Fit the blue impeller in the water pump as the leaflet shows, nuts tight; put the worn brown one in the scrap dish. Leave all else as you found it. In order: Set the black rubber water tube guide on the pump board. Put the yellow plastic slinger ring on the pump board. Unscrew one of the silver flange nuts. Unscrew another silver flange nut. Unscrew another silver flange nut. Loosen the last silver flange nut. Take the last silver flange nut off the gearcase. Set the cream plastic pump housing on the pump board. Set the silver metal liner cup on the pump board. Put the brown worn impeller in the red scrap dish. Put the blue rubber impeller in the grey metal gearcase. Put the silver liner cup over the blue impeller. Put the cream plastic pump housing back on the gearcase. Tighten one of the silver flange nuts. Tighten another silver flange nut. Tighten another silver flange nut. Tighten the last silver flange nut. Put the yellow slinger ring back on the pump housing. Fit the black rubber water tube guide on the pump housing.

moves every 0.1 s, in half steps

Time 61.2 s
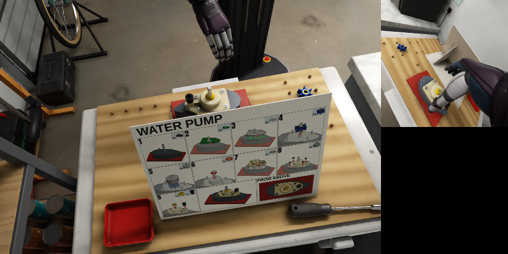C562 R504625374500600500553500415080t513490603i518589604m503590605r489590602l476588586e458612442

R503500501
R503494501
R503482501e500484500
R502470499e500470500
R504470499e499466503
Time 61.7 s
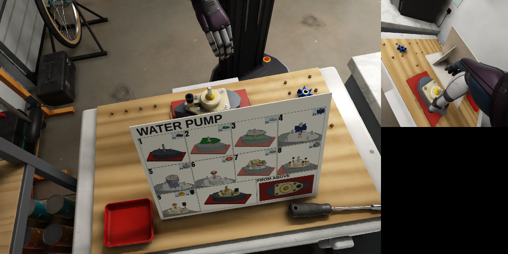C562 R504622374500600500553500415080t513490603i518589604m503590605r489590602l476588586e458609442

R503482501e501480502
hold
R502498499
hold
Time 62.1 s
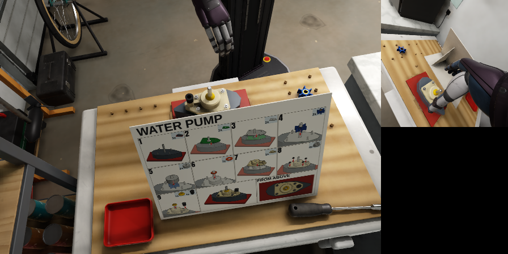C562 R504620374500600500553500415080t513490603i518589604m503590605r489590602l476588586e458606442

hold
hold
B500498499
B499492497
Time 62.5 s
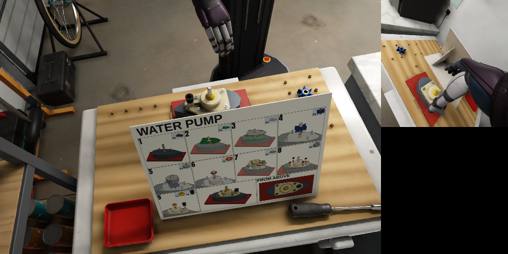C562 R504619374500600500553500415080t513490603i518589604m503590605r489590602l476588586e458606442

B498483493
B497472489
R496502499 B496462485
B495455481
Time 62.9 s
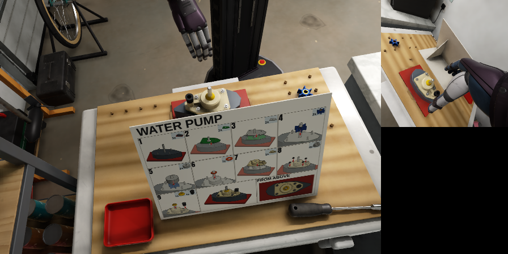C562 R488620370500600500550500413080t513490603i518589604m503590605r489590602l476588586e446606440

B494450479
B494446478
B493444477
B493444477
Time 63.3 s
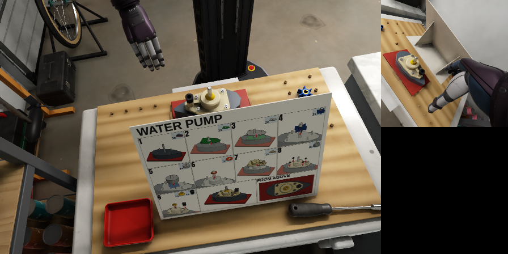C562 R459620365500600500544500410080t513490603i518589604m503590605r489590602l476588586e423606438

B494448479
B495452481
B495459483
B496468487
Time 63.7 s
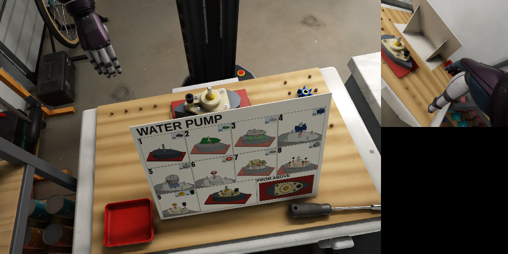C562 R434620363500600500539500408080t513490603i518589604m503590605r489590602l476588586e401606437

B498478491
B499488495
hold
hold
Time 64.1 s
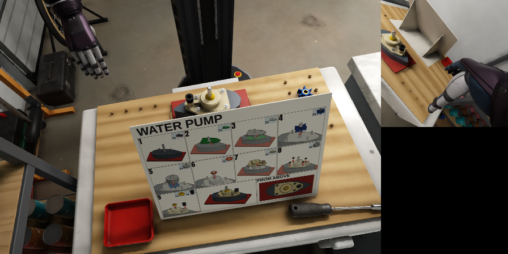C562 R429620363500600500538500408080t513490603i518589604m503590605r489590602l476588586e394606437

hold
hold
hold
hold
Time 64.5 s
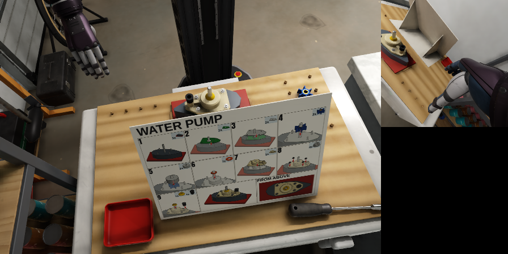C562 R429620363500600500538500408080t513490603i518589604m503590605r489590602l476588586e395606437

hold
hold
E510501
E535504
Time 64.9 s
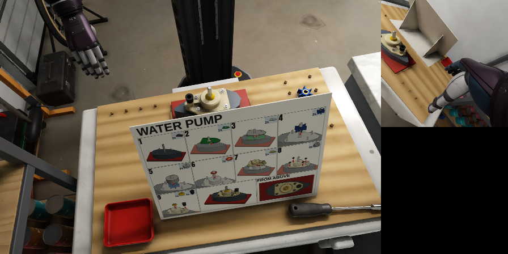C562 R429620363500600500538500408080t513490603i518589604m503590605r489590602l476588586e395606437

E565507
E584509
E580509
E555506
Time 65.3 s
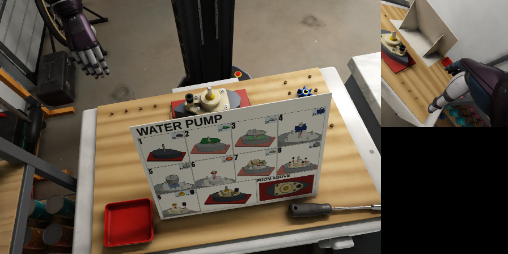C562 R429620363500600500538500408080t513490603i518589604m503590605r489590602l476588586e395606437

hold
hold
hold
hold
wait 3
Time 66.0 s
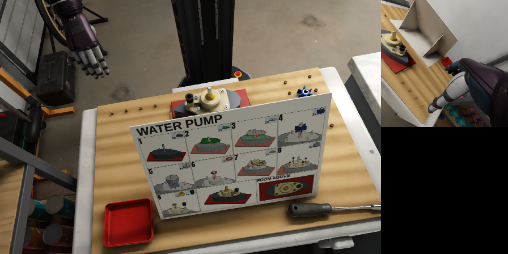C562 R429620363500600500538500408080t513490603i518589604m503590605r489590602l476588586e395606437

Rr500499500
Ri501500500m501500500r500483501l501493503
Ri502500500r501456489l503469505
Rm502500500r502446464l506449489
Rr502462455l505453465
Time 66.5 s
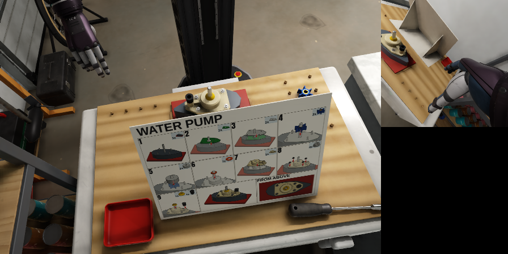C562 R429620363500600500538500408080t513490603i519589604m504590605r490548592l478558591e395606437

Rr501486464l503475460
Rl501494475
Rr500500496
Rr500500498l501500498
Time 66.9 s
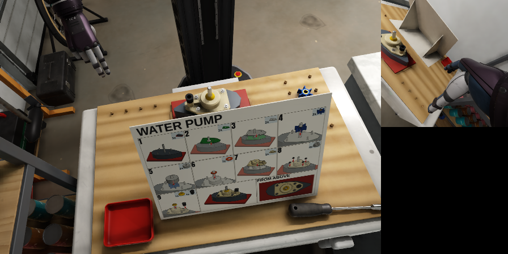C562 R429620363500600500538500408080t513489603i520589604m505590605r491534556l482532552e395606437

R504500500
R506502498
R512506497500498498500l500500499
R518510495500496496500e503512492
R524512494502496496500e505518486
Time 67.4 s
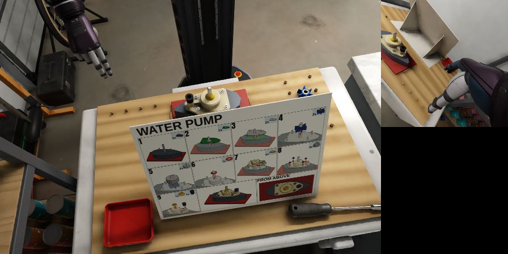C562 R430621362501600500539499408080t513489603i520589604m505590605r491534555l482532551e395607437

R529514492502496496500e505516484
R533518490502494494500e505514484
R539518489500492494500e507516479
R547518486499492492500e508520475
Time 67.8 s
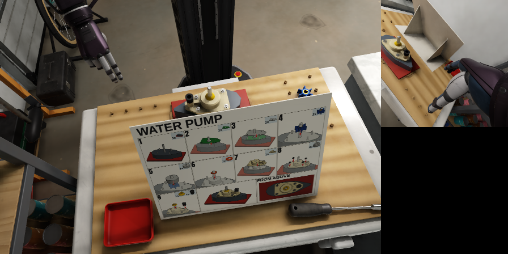C562 R436624360505600501543499410080t513489603i520589604m505590605r491534555l482532551e396610433

R553518486501490492500e510520471
R557518488501488492500e512518469
R561518487500488494500e512518469
R567516489500488494500e513516465
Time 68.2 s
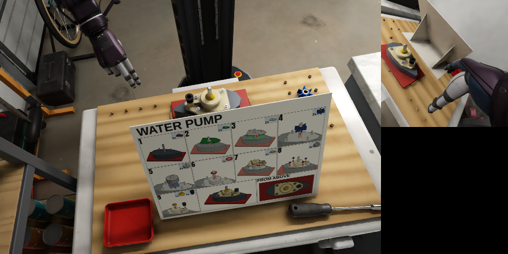C562 R447628358510600502549497413080t513489603i520589604m505590605r491534555l482532551e398613427

R570514491500486494500e515510461
R572512493500484496500e515510461
R572510495498484496500e517506461
R570508497498486498500e517502461
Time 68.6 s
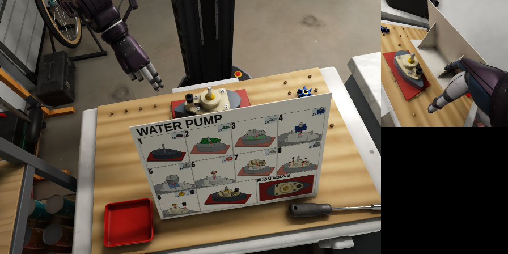C562 R460630356512599503557495418080t513489603i520589604m505590605r491534555l482532551e401615419

R568508499498486500500e515496463
R566506501498486500500e517498463
R562504503496486502500e515492465
R556504504496486502500e514490469
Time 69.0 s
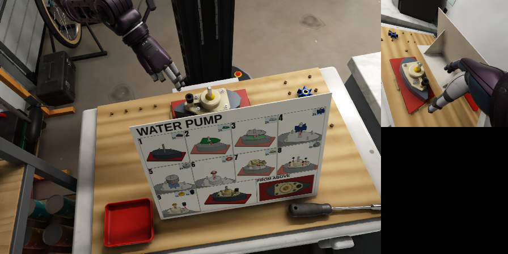C562 R473632356511599503565495424080t513489603i520589604m505590605r491534555l482532551e404613411

R551504506496488504500e512484471
R545504507496490504500e508482477
R537506509496492506500e509476479
R531506510496492506500e503470486
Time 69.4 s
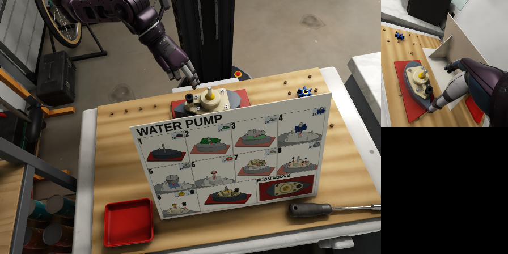C562 R481633357507600501570496429080t513489603i520589604m505590605r491534555l482532551e406609406

R523506508496494506500e501470490
R517506509496496506500e501470492
R511508509498498506500e498468496
R505510510498500504500e496472502
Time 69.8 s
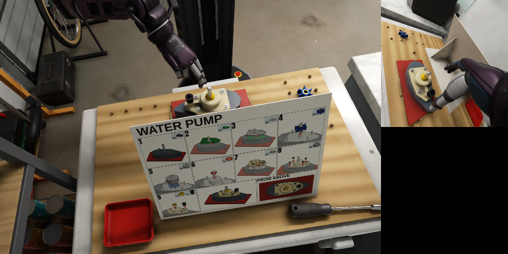C562 R484634358503600499572497431080t513489603i520589604m505590605r491534555l482532551e407604404

R501510510498500504500e494476504
R499510510498502504500e492478505
R497510508e494482506
R495510508500502502500e493486509
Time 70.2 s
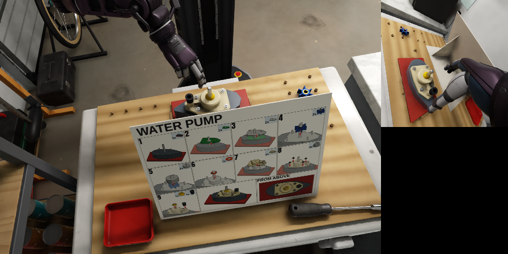C562 R483636360500600498572499430080t513489603i520589604m505590605r491534555l482532551e406600405

R495510508502502502500
R495508508
R495510508500504500500e493492509
R495510508500504500500e493492511
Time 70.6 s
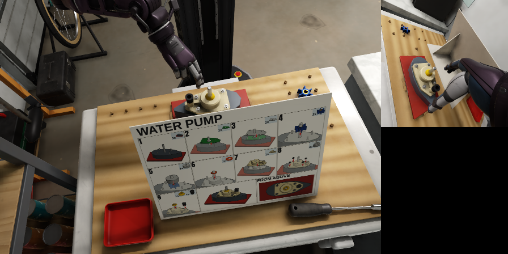C562 R482638361499600499571500429080t513489603i520589604m505590605r491534555l482532551e405598407

R497508508e493494509
R499506508502502500500e494498506
R498506506e494498506
R498504506502502500500e494498506
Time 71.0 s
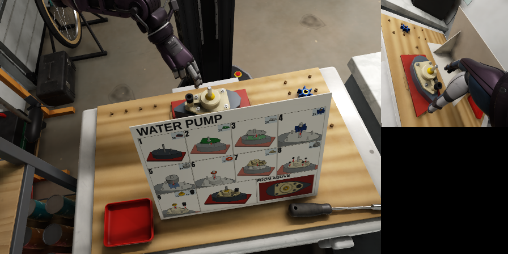C562 R481640363500600500569500428080t513489603i520589604m505590605r491534555l482532551e404598408

R498504504e494498504
Re496500504
hold
hold
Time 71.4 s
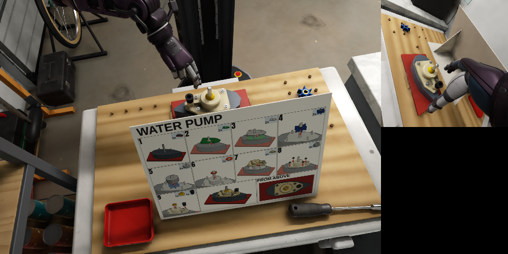C562 R480640363500600500569500428080t513489603i520589604m505590605r491534555l482532551e404598409

hold
hold
hold
R504500502
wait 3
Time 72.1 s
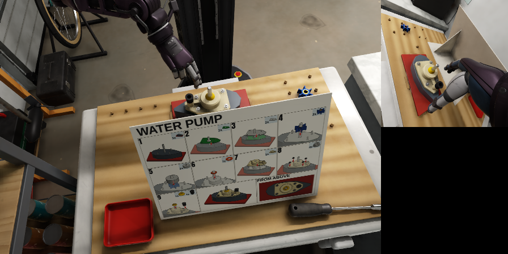C562 R481640363500600500569500428080t513489603i520589604m505590605r491534555l482532551e404598408

R507512479500502500500t500508501i500490501m500492500
R509526457t500512501i500485501m500488500
R510532449t500513501m500488500
R509528457t500512500i500489500m500488500
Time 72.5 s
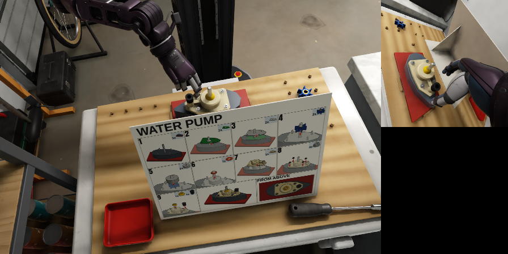C562 R482645356500600501569500427062t513502605i520575605m505578605r491534555l482532551e406600405

R506516475t500512500i500488500m500488500
Rt500512500m500488500
Rt500506500i500495500m500495500
Rt500504500i500498500m500495500
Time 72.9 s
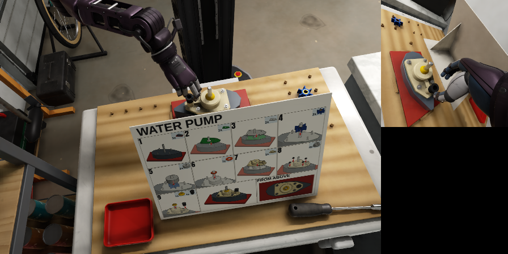C562 R482646353500600500569500427040t513513605i520564605m505566605r491534555l482532551e408601403

Rt500503500i500497500
R500512502t500502500i500499500
R500536502t501515497i500492499m500492498r500500499l500501498
R500552500t500501500i500501500m500499500r500500501l500501499
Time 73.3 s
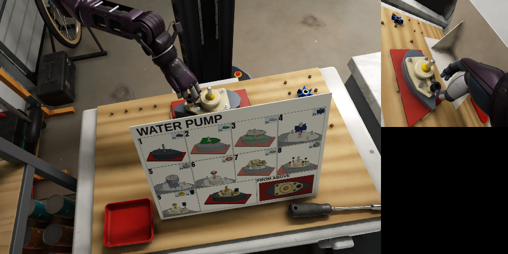C562 R482651354500600500569500427027t513520604i520560605m505561605r491534555l482533550e407602403

R502548500t500498500m500501500
R502532500r500500501
hold
hold
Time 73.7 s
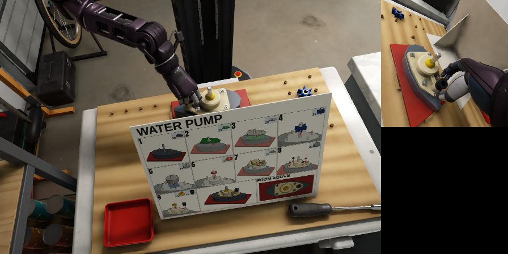C562 R482656353500600500568500427036t513515604i520563605m505563605r491534556l482533550e408603402

hold
R502500502t500506500i500494500m500494500
Rt500512500i500488500m500488500
Rt500512500i500488500m500488500
Rt500503499i500498499m500499499r500500499
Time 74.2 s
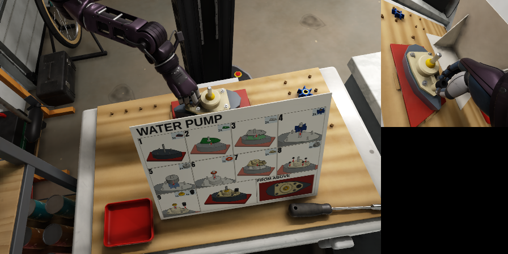C562 R482656353500600500568500427017t513523605i520553606m505553605r491534556l482533550e408603402

Rt500507498i500499499m500500499r500500498l501500499
Rt501512496i499497498m500498498r500500497l501500498
R502496500t501514496i499495498m500495498
R504488500t501514496i499494498m500495498r500500498l500500498
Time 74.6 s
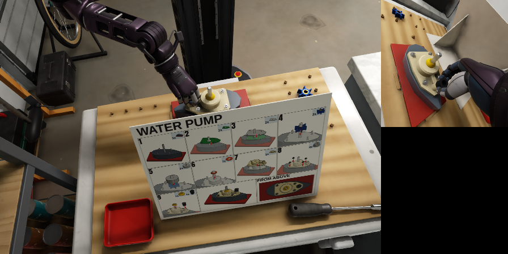C562 R482656354500600500568500427016t513525604i519553604m506554604r492534553l482533548e408603403

R504476500r500500498l500500498
R504468500m499495499r500500498
R500466500r500500498l501500498
R487472493r500500498
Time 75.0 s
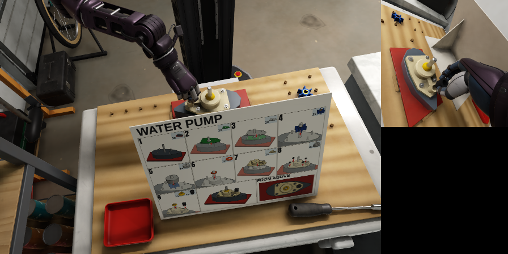C562 R482650353500600500569500427015t513526604i519553604m505554605r492534551l482533546e408602403

R473480484m500494498r500500498l500501498
R447502468
R426522453r500501498l500500498
R410534444
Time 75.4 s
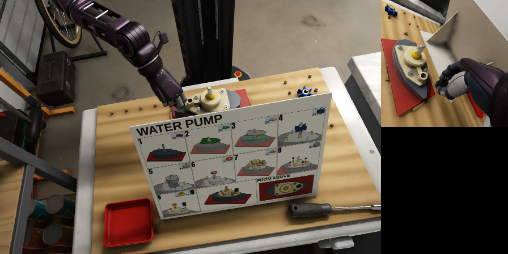C562 R471652346500600500569500427015t513526604i519553604m505554605r492534549l482534544e405600406

R406538443l500501499
R406538443498500500500
R407536441r500501499
R407534441
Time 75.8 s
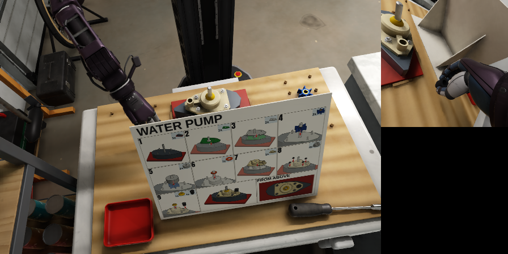C562 R452659335500600500569500427015t513526604i519553604m505553605r492535548l482535543e404600408

R410538442
R416544446
R424552453
R452554471
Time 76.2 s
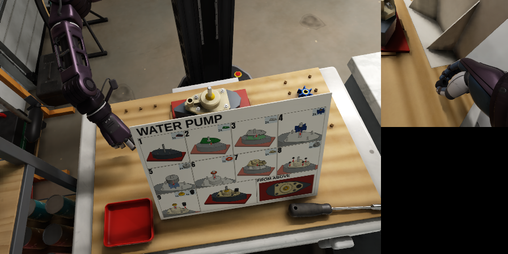C562 R436668325501600500569499427015t513526604i519553604m505553605r492535548l482535543e407605404

R479554488
R498542498
R502528502
hold
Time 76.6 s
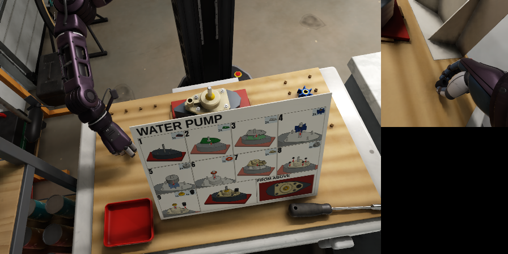C562 R434676324500600500569500427015t513526604i519553604m505553605r492535548l482535543e410609401

R502504502
hold
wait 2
Rt500506499i500497500m500497499
Rt500501500i500499500m500499500
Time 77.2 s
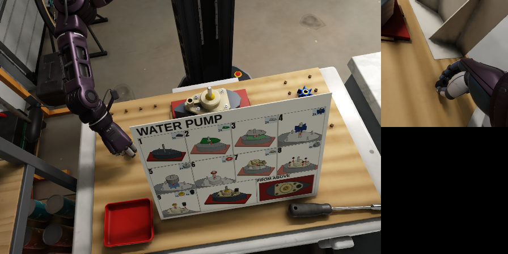C562 R434676324500600500569500427015t513525604i519553605m505554605r492535548l482535543e410609401

Rt500498500i500502500m500502500
Rt500496500i500504500m500505500
Rt500494500i500507500m500508500r500500501l500500501
Rt500493500i500507500r500500503l500500503
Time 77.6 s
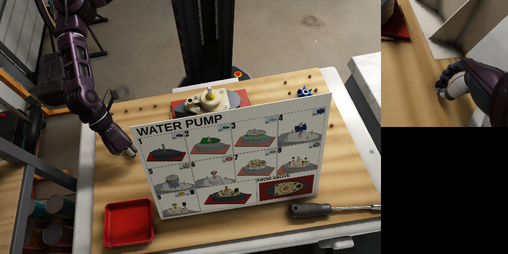C562 R434676324500600500569500427023t513521604i520557605m505558605r492535548l482535543e410609401

Rt500495500r500499503l500499503
Rr500499506l501498505
R502492502r500499504
R502480502r500500504l500500502
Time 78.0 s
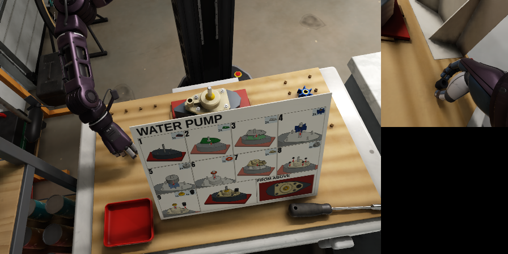C562 R435676324500600500569500427033t513517604i520562605m505562605r492534553l482533548e410609401

R502462502l500500501
R502448502l500500501
R502452502r500500501
R502470502
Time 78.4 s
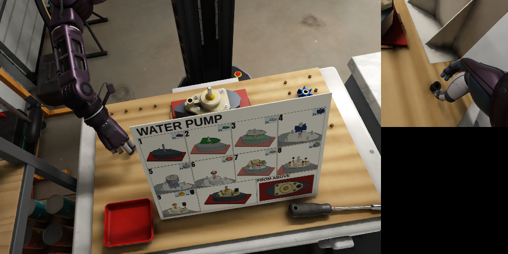C562 R435668324500600499569500427033t513516604i520562605m505562605r492534555l482533549e408606403

hold
hold
hold
R502500502t500499501i500502501
Rt500494501i499508502m499493497
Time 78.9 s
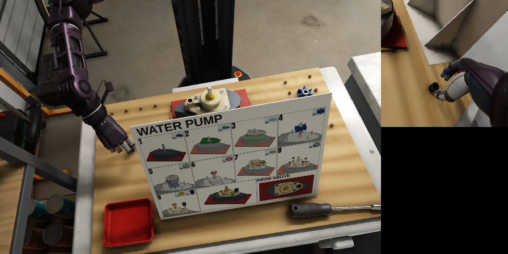C562 R434667324500600500569500427034t512516604i520563605m505562605r492534555l482533550e408605403

Rt500484501i496518501m499481483
Rt500477499i495522499m500476467
Rt500479498i495519497m501482462
Rt500486498i496511498m501493475
